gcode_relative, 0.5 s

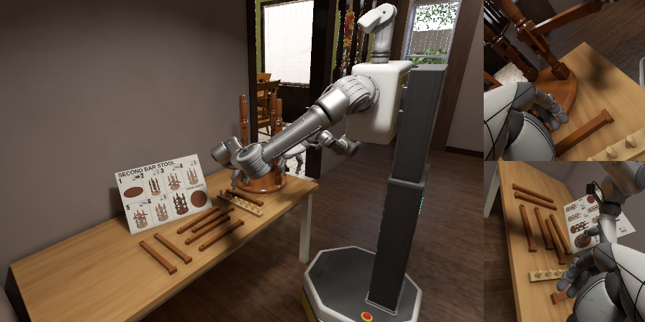R 366 93 824, 4 -4 -100, 78 63 1, 44, tips 14 21 134, 25 81 136, 6 81 135, -11 82 132. L 594 204 743, 0 0 -100, 7 100 0, 70, tips 12 -8 134, 25 -94 135, 6 -94 135, -11 -94 131. Base. Camera -199 1210 1411, 56 -73 -39, -80 -60 -4

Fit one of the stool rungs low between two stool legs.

T1 G91 G1 X-8.7 Y-6.6 Z-1.6 A0.0 B0.0 C0.0 S44.5
T2 G91 G1 X-0.2 Y-0.4 Z0.3 A0.0 B0.0 C0.0 S70.1
